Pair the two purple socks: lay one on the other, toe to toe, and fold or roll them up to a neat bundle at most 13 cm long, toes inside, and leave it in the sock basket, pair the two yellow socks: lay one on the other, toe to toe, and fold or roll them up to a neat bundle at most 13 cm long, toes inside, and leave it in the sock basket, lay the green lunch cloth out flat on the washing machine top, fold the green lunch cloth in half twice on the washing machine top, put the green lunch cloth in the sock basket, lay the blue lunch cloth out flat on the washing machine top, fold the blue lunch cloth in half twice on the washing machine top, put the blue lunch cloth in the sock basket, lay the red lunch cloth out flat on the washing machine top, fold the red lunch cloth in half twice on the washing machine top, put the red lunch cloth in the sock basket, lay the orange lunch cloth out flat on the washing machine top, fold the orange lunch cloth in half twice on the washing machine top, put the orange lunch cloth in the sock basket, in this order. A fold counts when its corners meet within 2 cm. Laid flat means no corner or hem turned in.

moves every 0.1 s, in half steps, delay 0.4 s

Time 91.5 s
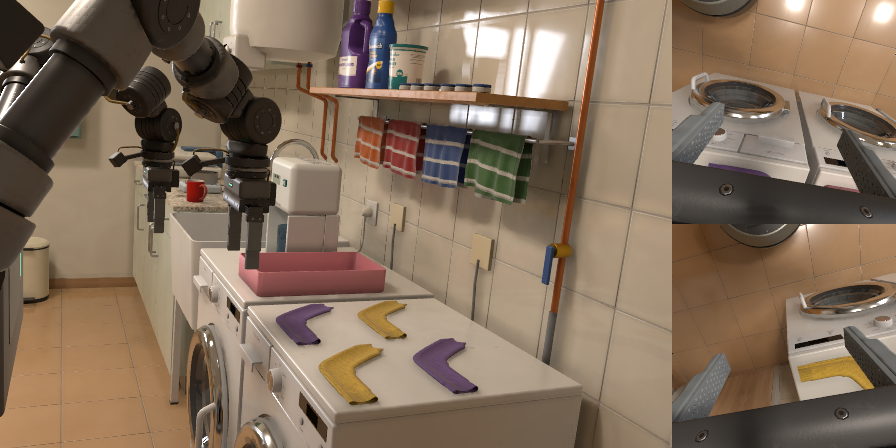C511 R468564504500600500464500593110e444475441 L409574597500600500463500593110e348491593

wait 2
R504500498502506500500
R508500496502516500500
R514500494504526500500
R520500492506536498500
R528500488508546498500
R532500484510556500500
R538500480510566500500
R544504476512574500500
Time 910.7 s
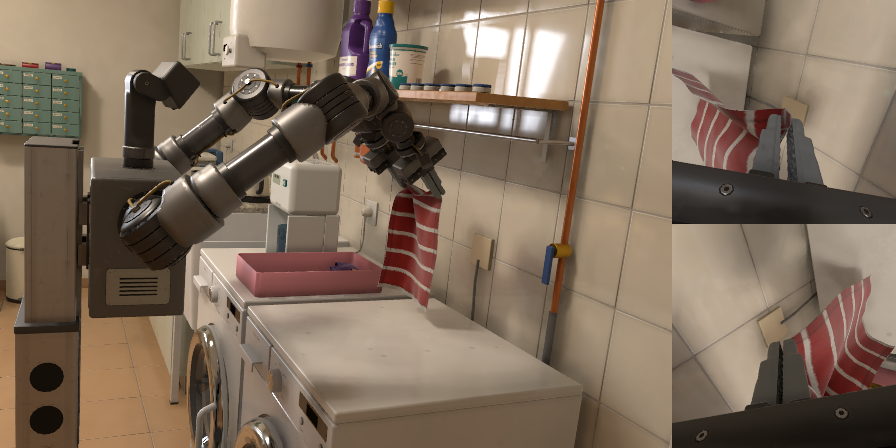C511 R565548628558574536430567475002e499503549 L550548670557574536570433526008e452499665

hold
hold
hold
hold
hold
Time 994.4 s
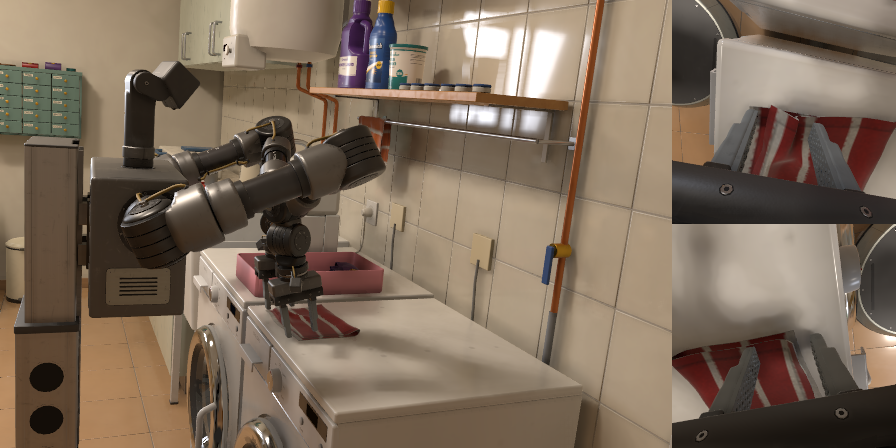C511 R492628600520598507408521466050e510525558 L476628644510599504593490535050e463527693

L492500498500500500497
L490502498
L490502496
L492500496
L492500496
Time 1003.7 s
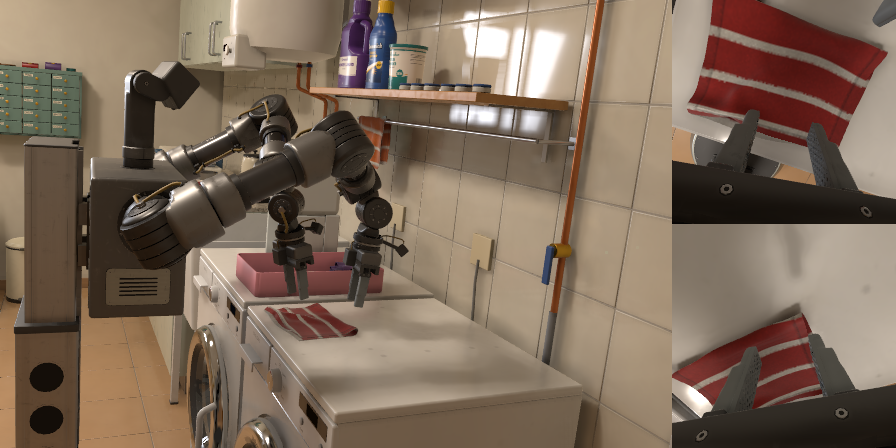C511 R521614619488599496526499403047e505519566 L488613622519598507551497414048e463514670

hold
L500500498500502500500
hold
hold
L500500500
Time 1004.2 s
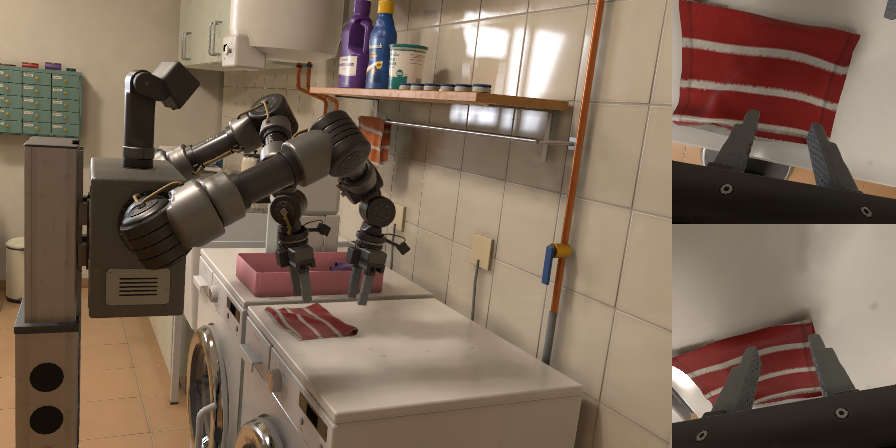C511 R522613621487599496540501408047e503519570 L491613618521597508540499408048e463514663

R498500500500500502500 L502502498
R498502498 L504504494500500502500
R498506494498498504500 L506508488500498504500
R498512490498498504500 L508514480500498504500
R496516488500498506500 L510518474500498506500
R496518484500498508500 L512522470500498508500
R496518484500496510500 L516524466502496508500
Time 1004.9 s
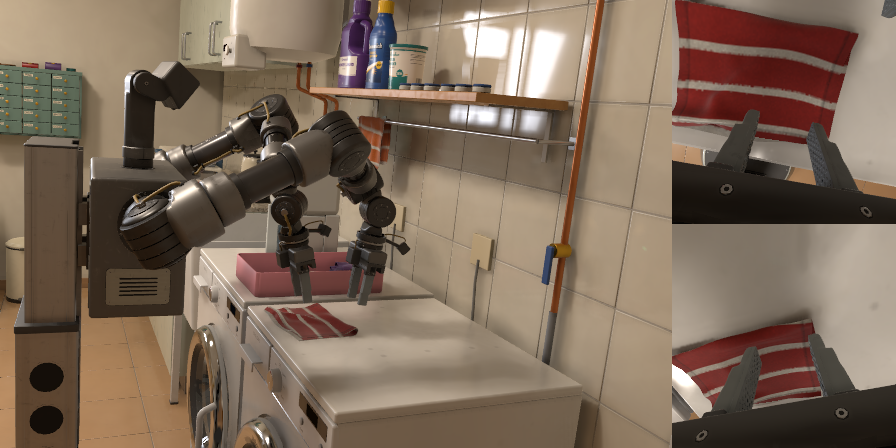C511 R522614621486599495540501408047e503520570 L491613617520598508539499408048e464515662

R496520484498496510500 L516526466502496508500
R494522484498498508500e516524492 L514526468500498506500
R496522484500498506500e518526488 L512526472500498506500
R496522488500498506500e516526490 L510524478500498506500
R498520492e510520496 L508522484500498504500
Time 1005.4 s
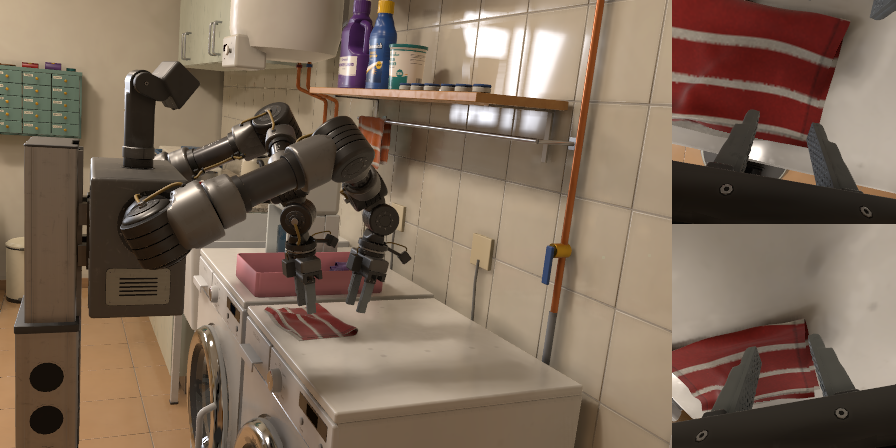C511 R521618618480598494542503409047e506523568 L495619610514599509542503409048e467521653

R498518496e508518500 L504518490
R498518500500498502500 L500516496
R498516500 L498514500500500500500
R500516500500500500500 L500512500
R500516500 L500512500
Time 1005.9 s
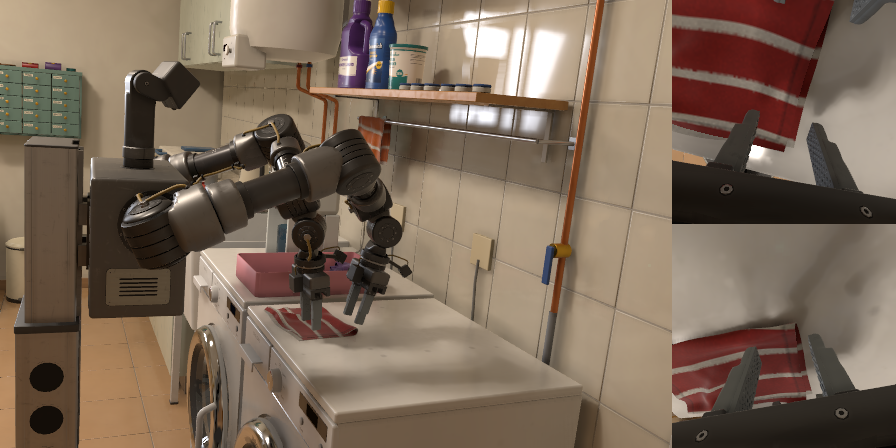C511 R521623614475597493543505410047e509529566 L497625604509599510543505410048e470526647

R500514500 L500510500
R500512500 L500510500
R500512500 L500510500
R500510500 L500510500
R500508500 L500506502
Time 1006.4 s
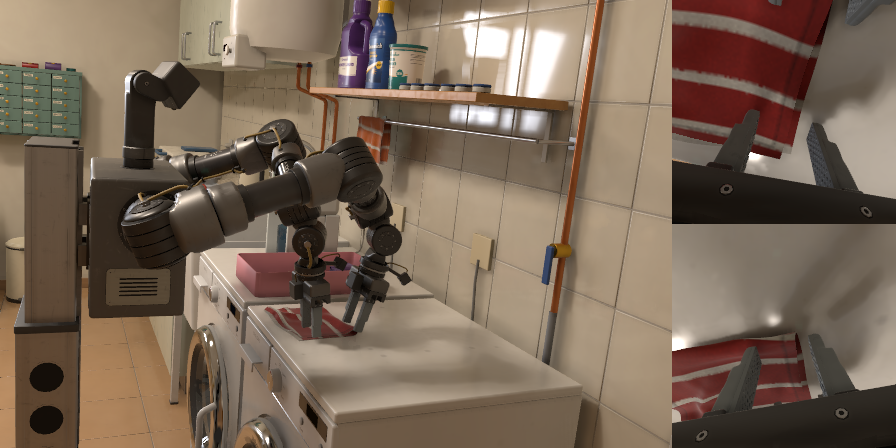C511 R520627614475597493543505410047e510532567 L497628603509599510543505410048e470528646

R500504502500500500495 L500504502500500500495
R498502504 L498502504
R496500504502500500491 L498500506502500500491
R496500504 L496500506
R498500504502500502493 L496500506502500502493
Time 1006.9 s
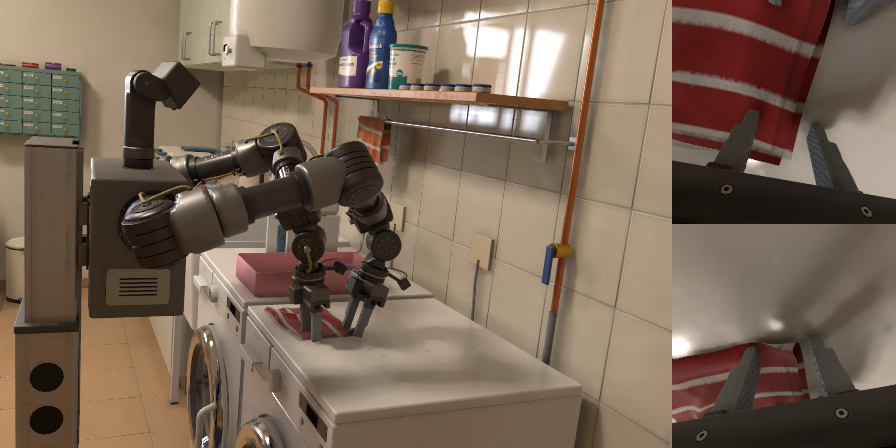C511 R520630614475597493543505410047e511534567 L497631604509599510543505410048e471530646

R498500506 L496500504502500502500
R498500506 L498500504
hold
hold
hold
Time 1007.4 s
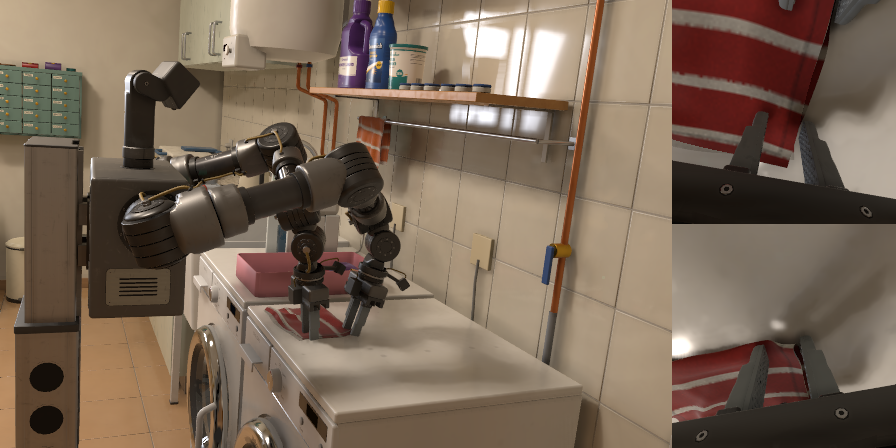C511 R520630615474596494543506410031e511534567 L497631605508599511543506410031e471530647

R498500502502500500496 L500500504502500500496
R498500504504500500490 L498500506502500502490
R496500506504500502490 L498500506504500502490
R498500506504500502492 L498500504504500502490
R498500506504500502500 L496500504504500502500
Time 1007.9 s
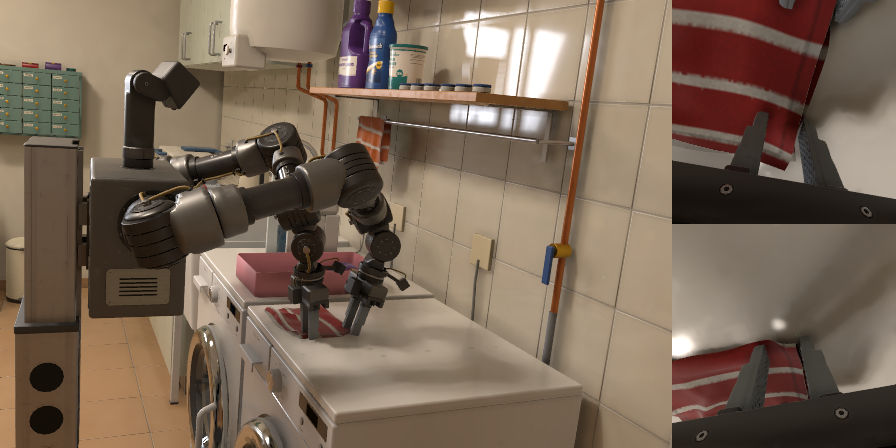C511 R520630616474596495543507410031e511534567 L497631605508599512543507410031e471530647

R498500504504500502500 L496500506504500502497
L498500504502500500503e496492492
R498500502 Le498496494
L500500500500500500500
R500500502500500500503
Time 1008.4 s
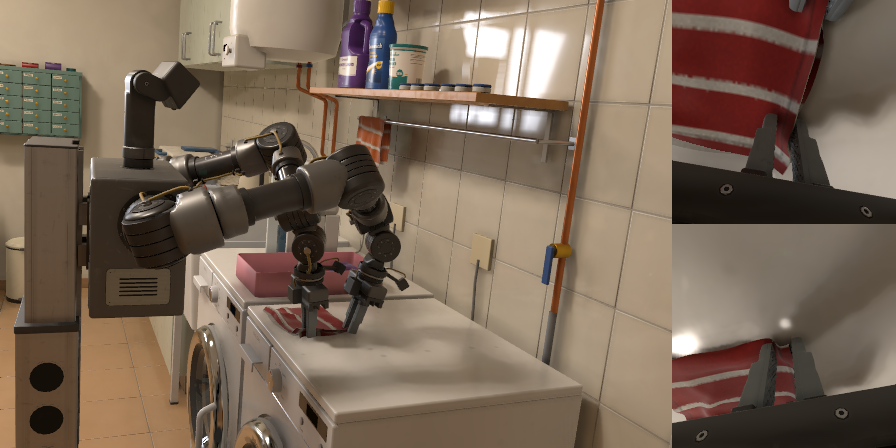C511 R519630617473596498543510410016e512535566 L496631607506599515543511410016e471530645

R500500500
hold
hold
hold
R498500502502500500493 L498502502502500500494
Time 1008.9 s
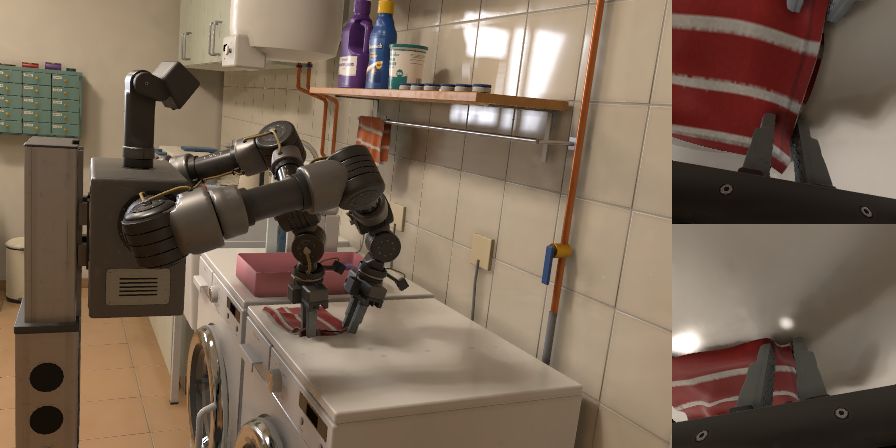C511 R519630618472596498543511411019e512535566 L496630607506599515543511410019e470529645

R498500504502500502490 L498502504502500502491
R496500506 L496502506
R498502506500500500497 L496502506500500500496
R498502506 L496502506
R498502506 L498502506
R498502506 L498502506
R498502506 L498502506
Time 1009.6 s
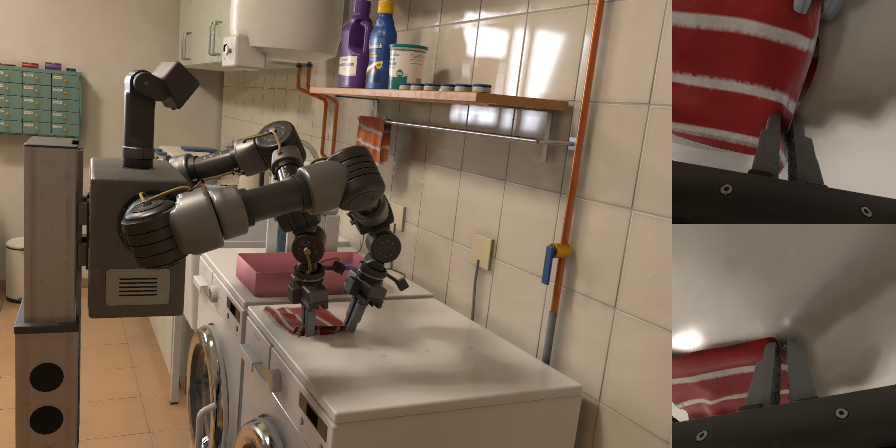C511 R518630618471596499543512411003e512535566 L495631607506599516543512411004e470529645

hold
hold
hold
hold
hold
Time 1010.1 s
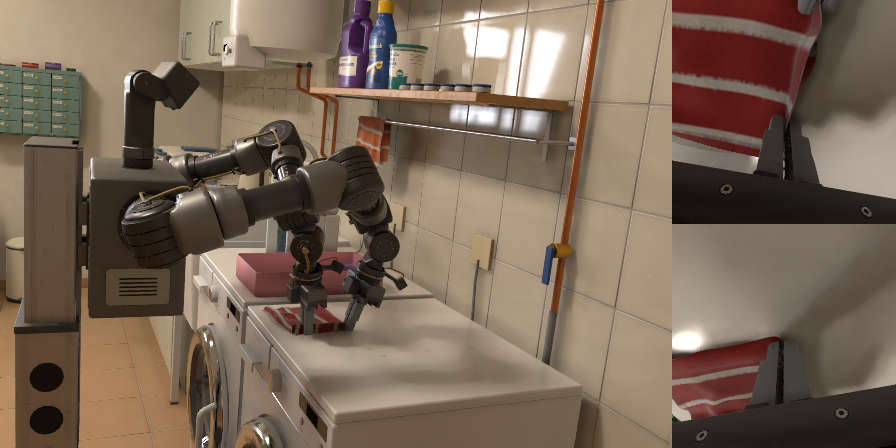C511 R518630620472596499543512411003e512535567 L495631609506599516543512411004e470529646

R500498500498500498500 L500498502498500500500
R498492502494500496500 L498494502494500496500
R498486504490500494500 L498486504490500494500
R496480508488502492500 L496480504488500492500
R496476508488502492500 L496476506488500492500
R494478508492500492500 L496476508492500494500
R496480510 L496478510496500496500
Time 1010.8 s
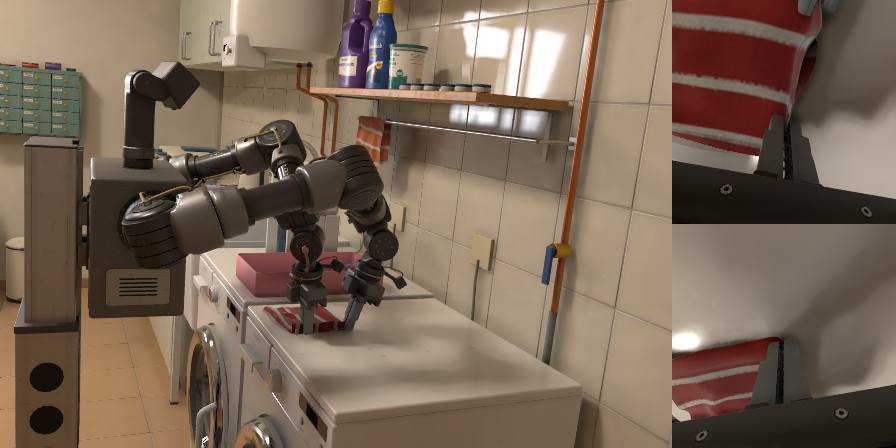C511 R518629620473596497543509410003e510534569 L495630609507599514543509410004e470528650

R494480514 L496478512498500496500
R492480516500500498500 L492480514500500496500
R490480518500500496500 L490480518
R490482520502500496500 L488482518502500498500
R490484520502500496500 L490484520502500498500
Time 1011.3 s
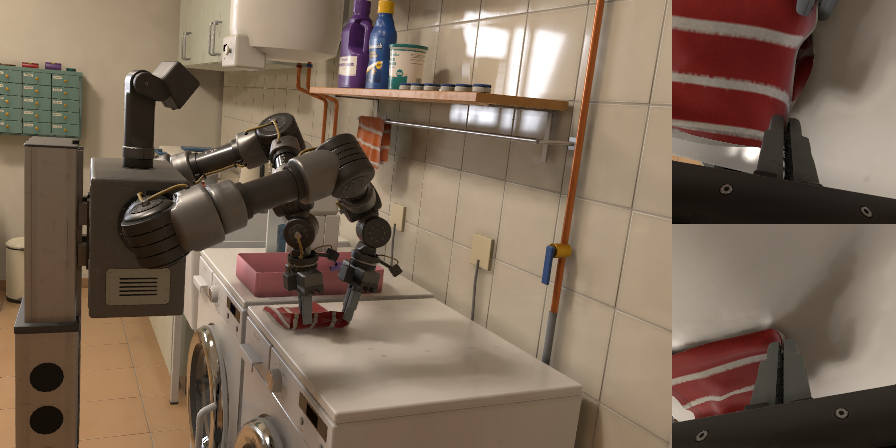C511 R517624622479597490543500410003e506530575 L494624611513599506543500410004e469523658

R490488520 L490486522502500496500
R488490522502500498500 L488488524
R488490524502500496500 L488490526502500498500e488482514
R486492526 L488492526502500498500
R486494526502500496500 L486494526502500496500
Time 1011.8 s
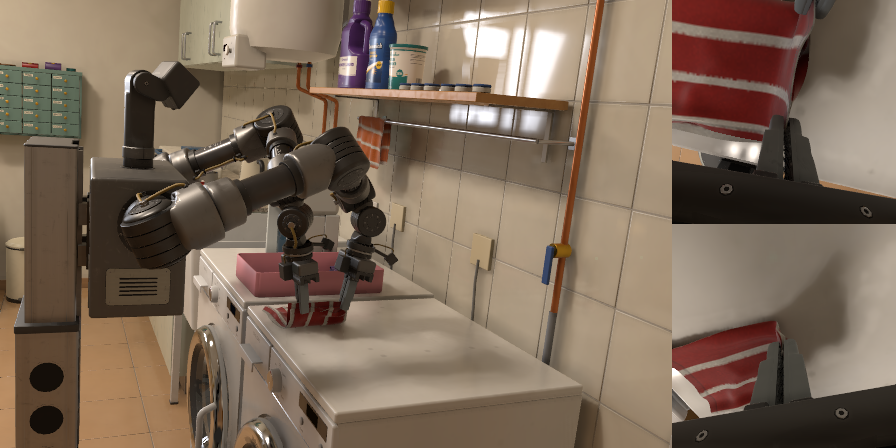C511 R514619627482598491543500410003e503527578 L492620616516599507544500410004e467519662

R488496526 L486494526
R488498528 L486498528502500498500
R486502530500500498500 L486502528
R484506532 L486506530502500498500
R484506530502500498500 L486506530
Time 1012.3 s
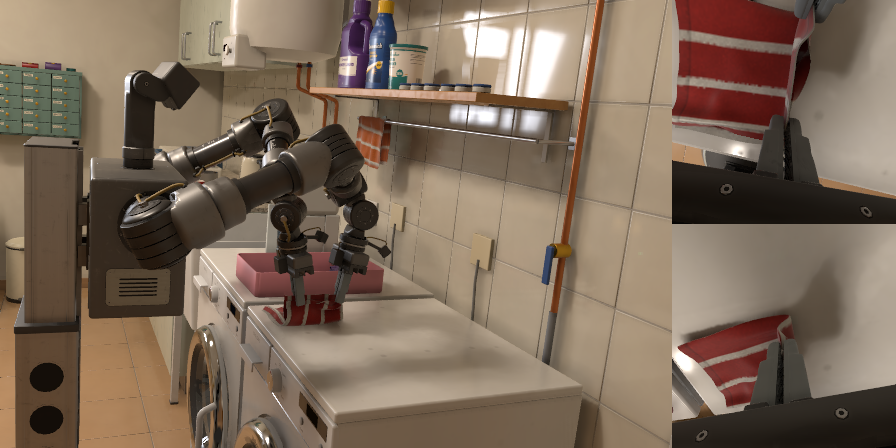C511 R511618632484598492543500410003e501526581 L489618621518598509543500410004e464516666

R488506524 L486506524
R492504516 L490504516
R496502508 L496502508
hold
hold
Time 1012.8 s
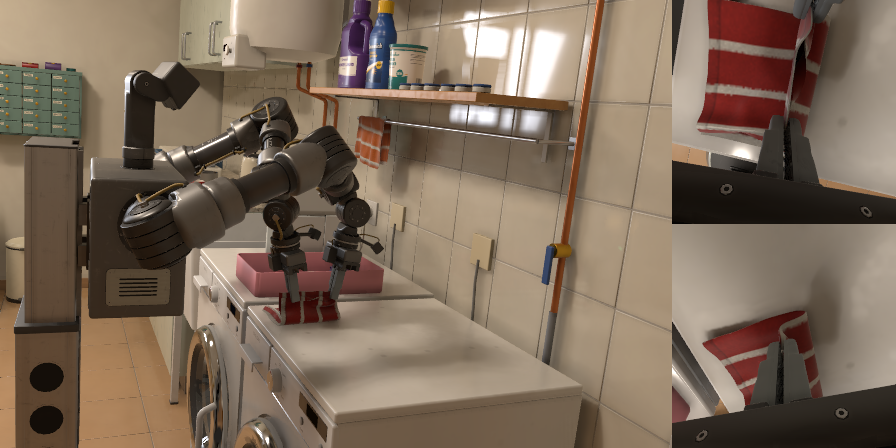C511 R508618641486599493543500410003e497528587 L485618630520597510543500410004e463516673

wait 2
Re504508500
Re508516500
R498502502500500498500 L498502502
R496504508 L494504508
R490506514498500498500 L490506514498500498500
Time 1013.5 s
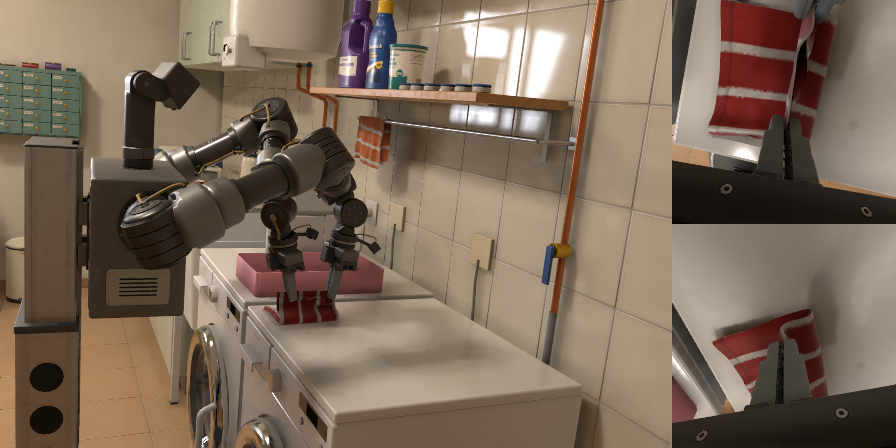C511 R507619642486599493543500410003e497529588 L484619631520597510543500410004e463516674

R486510522496500498500 L486508522496500498500
R482512526496500496500 L484512526496500498500
R484514526498500496500 L482514526496500498500
R486514520498500496500 L484514520
R490514516498500496500 L488514516498500498500
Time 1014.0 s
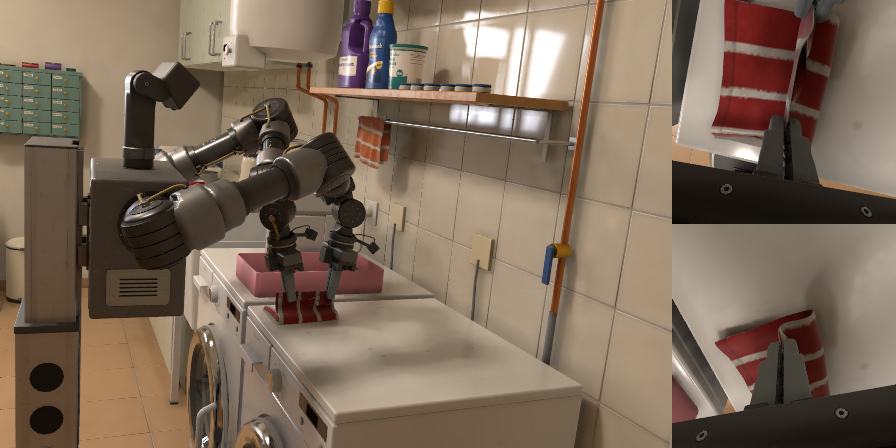C511 R506620644487599493543499410003e496532592 L483620633521597509543499410004e462516677

R490516516 L490514514498500498500
R492516516498500496500 L490516514498500498500
R490516514 L492516514498500498500
R492516512 L492516512498500498500
R494514508500500498500 L494512508498500498500e502506506
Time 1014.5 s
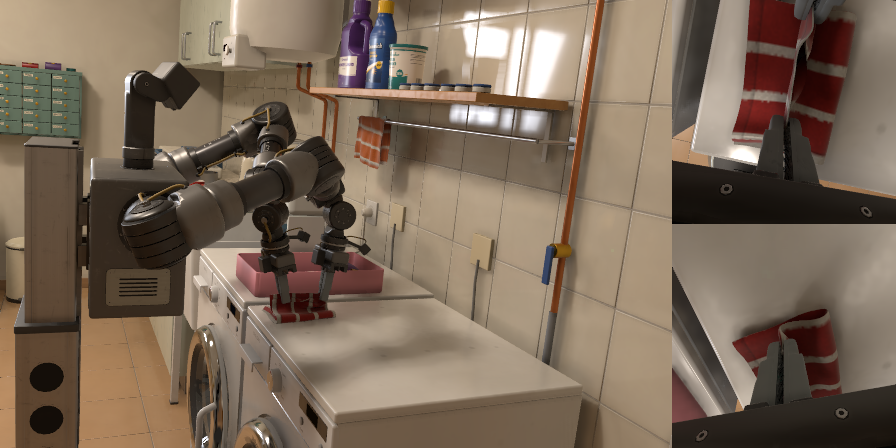C511 R502623650490599490543495410003e491535598 L479623638522597506543496410004e462519683

R496510506 L496510506
R498504504498500498500 L498506504500500498500
hold
R500500500
hold
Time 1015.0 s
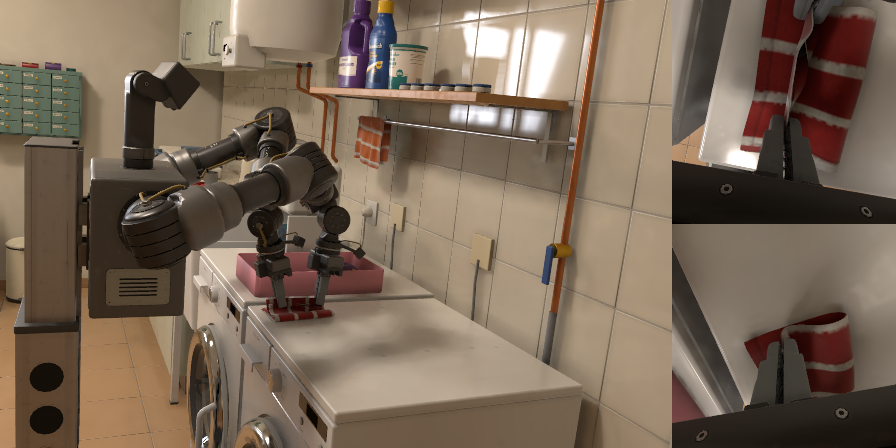C511 R500627653492599489543494410003e489538602 L477627642524597505543493410004e463522686

hold
R500500500502500500506 L500498500500500500505
R500500502504500502512 L498498500502500502511
R498498502506500502500 L498500502504500502500
R498498502506500502507 L498500502506500502507
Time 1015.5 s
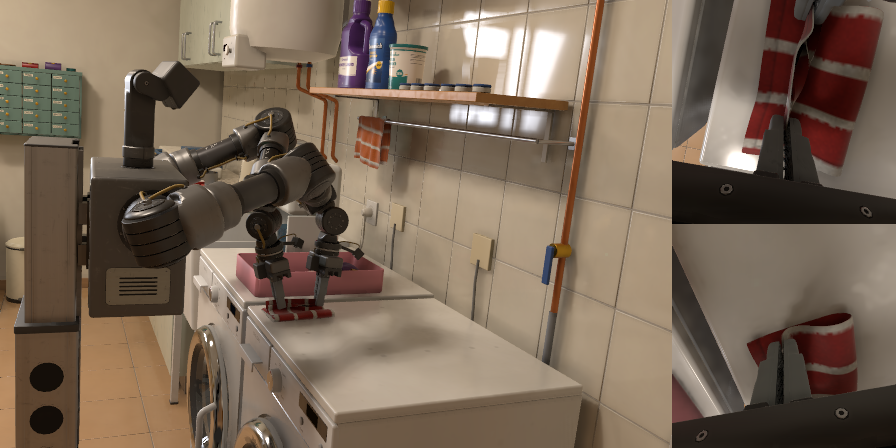C511 R500628653492599488543493410003e488538603 L477628642525597505543493410004e463522686

R498498502506500504500 L498498502508500504500
R498498504508500504509 L498498502508500504510
R498496506510500504500 L498498504508500504500
R498496506510500504510 L498496506510498504509
R496496506510500506500 L498496508512500506500
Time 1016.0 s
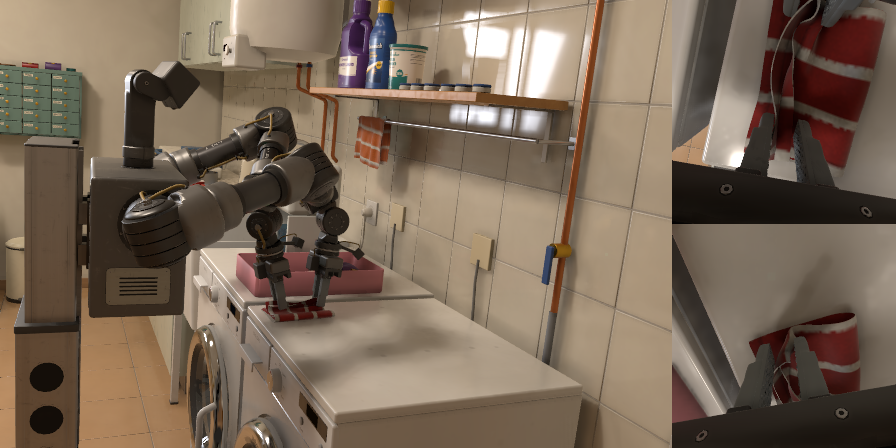C511 R500627654491599492543497410022e491538600 L477627642523597508543497410022e463521684

R496496506510500506509 L496496508512500506509
R496496506510500504500 L496496506508500504500
R498496504506500504500 L498496504506500502500
R498498502504500502500 L498498502504500502500
hold
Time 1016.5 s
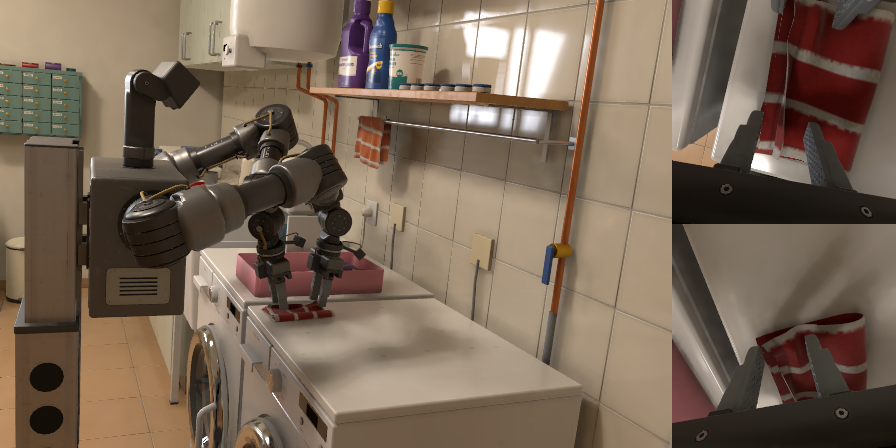C511 R499627655487599499543505410041e495538596 L476627644520597515543505410041e464520679

R500500500
hold
hold
R502496498 L498500502498500500500
R506492498 L496502502494500502500
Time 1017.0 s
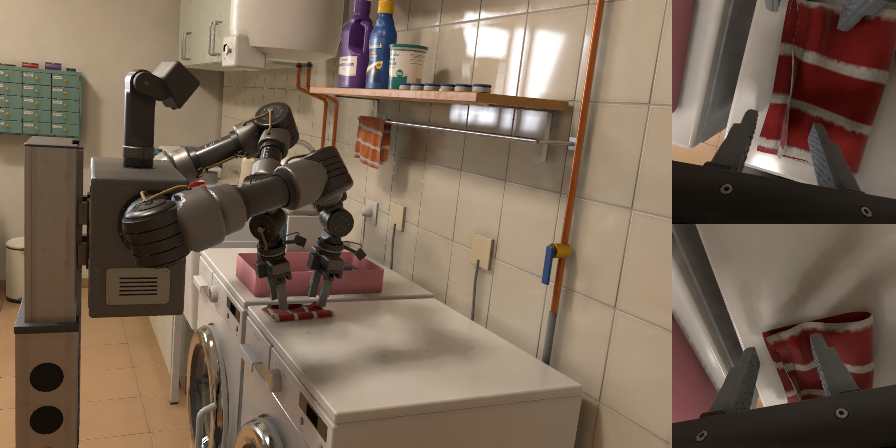C511 R499626656485599504543511410050e497538593 L476626645517596520543511410050e464519676

R512488496500500502500 L492502504492500502500
R518484496 L490504508490500504500
R522480492498500502500 L490504508490500504500
R522478490 L490504508490498504500
R522480490 L488504508492498502500
R522482488 L488504510494500502500
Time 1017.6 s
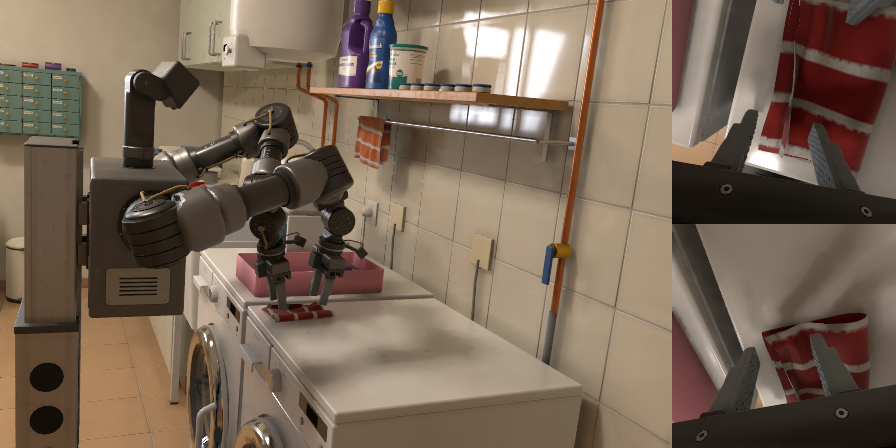C511 R500624655484599505543511410050e498537592 L475626645516597516543508410050e463520682

R522482484 L490502510494500502500
R524482482 L492502510494500502500
R524484478 L492504510496500502500
R526484476 L492504510
R526484472 L494502512
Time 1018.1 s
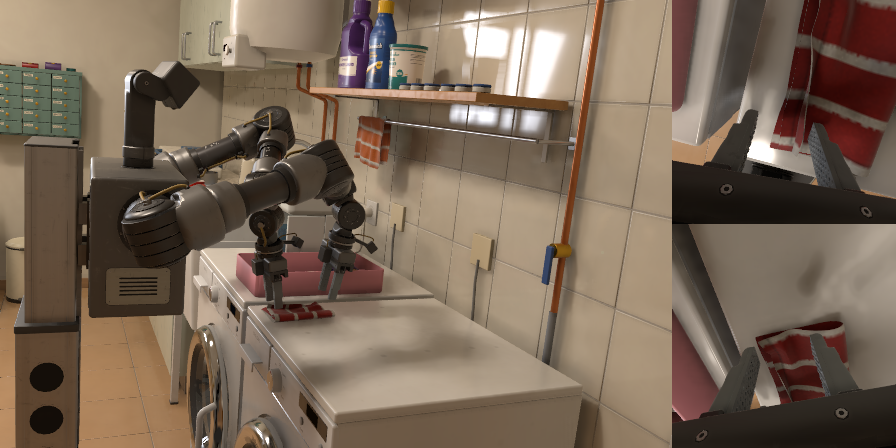C511 R506619653484599504543511410050e498534591 L472628648514599509543502410050e461522690

R528484472 L494502512
R524486474 L494502512
R520490476 L492502512
R514492482 L494502510498500500500
R510494488
